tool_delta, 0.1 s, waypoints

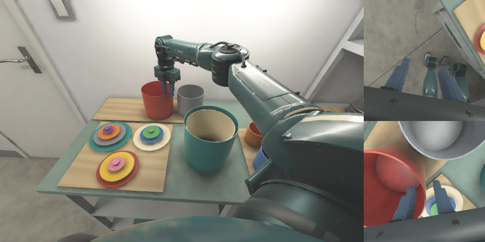R -63 367 607, 0 100 0, 80 0 -59, 31. L -442 245 82, 0 100 0, 82 0 57, 50. Base. Head -35 42. Camera 527, 0 67 74, 100 0 0

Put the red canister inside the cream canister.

R500499511500500500500 L500499501 B500500500 E503499
